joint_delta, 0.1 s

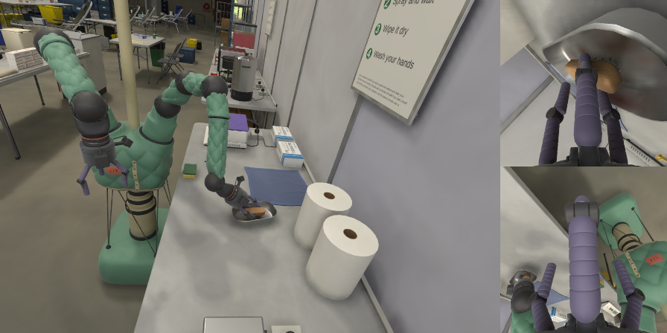R joints -31 51 -2 72 -18 70 39, 571 104 261, 0 0 -100, 0 -100 0, 102. L joints 34 29 30 87 85 -59 -127, 400 605 45, -18 72 -67, 8 -67 -74, 45. Torso joints 168. Camera 1212 427 759, -84 14 -52, 8 99 14

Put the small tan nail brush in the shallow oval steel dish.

L500500500500500500500511
